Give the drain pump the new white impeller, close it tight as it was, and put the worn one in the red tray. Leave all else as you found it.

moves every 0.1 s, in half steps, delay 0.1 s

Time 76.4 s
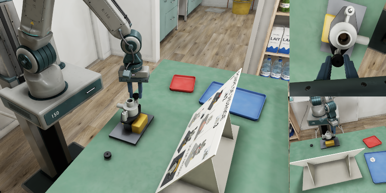C535 R486636443502600498400502500025e429509446

R501498501500386500500
R501498501500386500500
R501498501500388500500
R501498501500400500500
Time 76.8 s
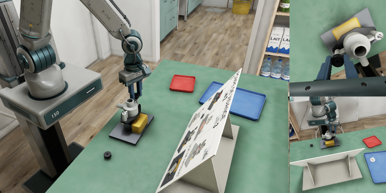C535 R486636443503600500431502427025e428510440

R501498501500414500500
R500498503500436500500
R500498503500458500500
R500498503500478500500
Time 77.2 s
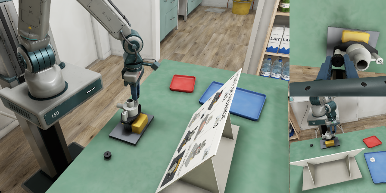C535 R486636444502600501480502402025e427512434

hold
hold
R500498503500522500514
R500498503500546500510
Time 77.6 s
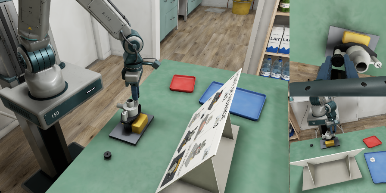C535 R486636444502600501487502401025e427512433

R500498503500568500500e505492528
R500500500500584500500
R500500500500600500500
R500500500500610500500
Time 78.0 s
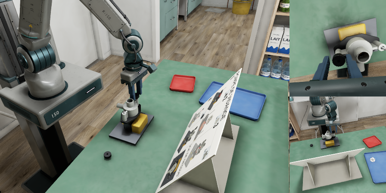C535 R486636444503600500439502421035e428511438

R499500499500614500500
R499500499500614500500
R497500500500614500500
R499500501500614500500
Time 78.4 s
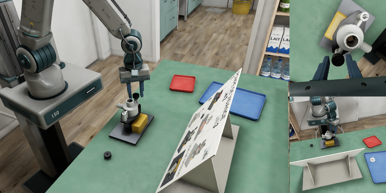C535 R486636443502600498401502490035e429510444

R500500500500614500500
R500500500500614500500
R500500500500614500500
R500500500500614500500
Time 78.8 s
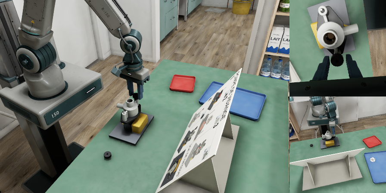C535 R485636443500600497425502566035e430509449

R500500500500614500500
R500500500501614501500
R500500500501614501500
R500500500500614500500
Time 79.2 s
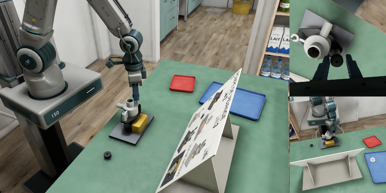C535 R485636443498600499496501600035e431509454

R500500500500614500500
R500498500500614500500
R501498499500614500500
R500500500500612500500e506504533
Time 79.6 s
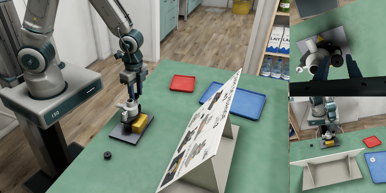C535 R484636443497600500570501571035e432509459

R499500499500612500500
R500500500500614500500
R500500500500614500500
R500500500500614500500
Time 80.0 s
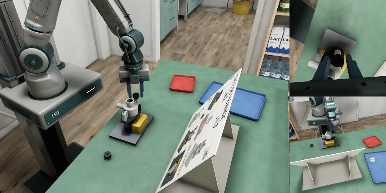C535 R484636444499600502600501498035e433510465

R500500500500614500500
R499500499500614500500
R500500500500614500500
R500500500500614500500
